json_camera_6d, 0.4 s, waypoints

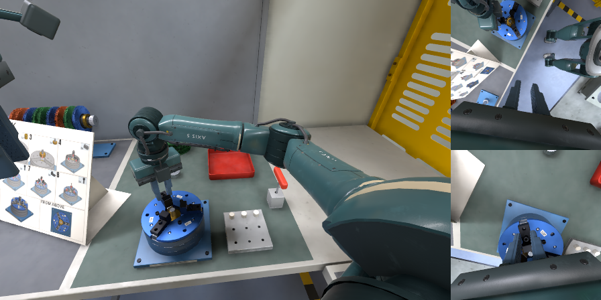R -168 117 560, 0 83 56, 81 -33 49, 20. L -248 11 234, 0 82 57, 37 53 -76, 22. Base. Head -37 34. Camera 521, 0 -82 -57
{"right": {"position": [-0.168, 0.117, 0.560], "rotation": [-0.592, -0.454, 0.666, 0.806, -0.331, 0.491], "gripper": 0.020}, "left": {"position": [-0.248, 0.011, 0.234], "rotation": [0.929, -0.208, 0.305, 0.369, 0.529, -0.765], "gripper": 0.022}, "base": [0.000, 0.000, 0.000], "head": [-0.648, 0.602]}

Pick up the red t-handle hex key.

{"right": {"position": [-0.165, 0.104, 0.552], "rotation": [-0.592, -0.453, 0.666, 0.806, -0.331, 0.492], "gripper": 0.020}, "left": {"position": [-0.248, 0.011, 0.235], "rotation": [0.929, -0.208, 0.305, 0.369, 0.529, -0.765], "gripper": 0.022}, "base": [0.000, 0.000, 0.000], "head": [-0.647, 0.602]}
